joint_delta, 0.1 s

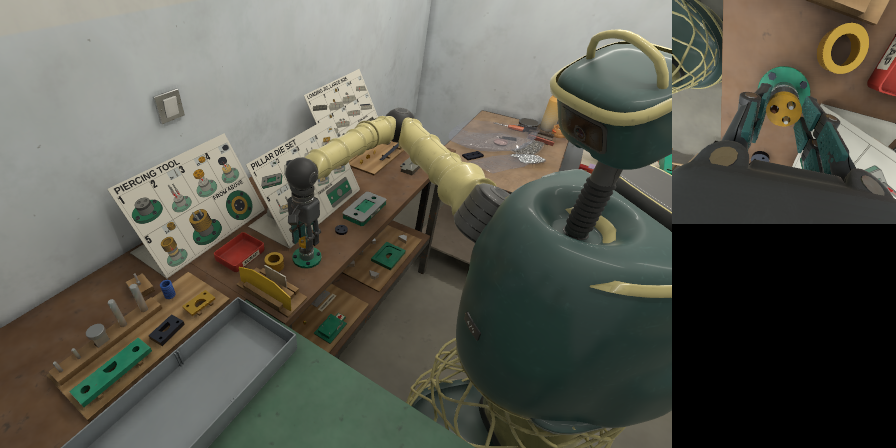R joints 115 89 70 130 94 93 1, 498 -451 83, 0 0 -100, 65 -76 0, 41. Torso joints 529. Base. Camera 605 436 866, -17 -76 -63, -98 22 0

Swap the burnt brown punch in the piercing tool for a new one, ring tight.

R506500504499507508500494 B500500500
